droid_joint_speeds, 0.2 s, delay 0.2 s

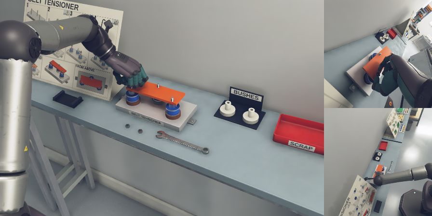R joints -18 38 3 74 -40 74 106, 619 77 961, 0 1 -100, 29 -96 -1, 9, tips 18 30 106, 17 65 108, 6 43 73, -10 40 66, -21 39 59. Torso joints 607. Base. Camera -100 -523 1641, 63 43 -64, 52 -85 -6

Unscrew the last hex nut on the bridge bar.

[0.00, -0.02, 0.00, 0.04, 0.00, -0.03, 0.03, 0.90, 0.000, 0.000, 0.000, 0.000, 0.000, 0.000, 0.000, 0.000, 0.000, 0.000, 0.000, 0.000, 0.000, 0.000, 0.000, 0.000, 0.000, 0.000, 0.00]
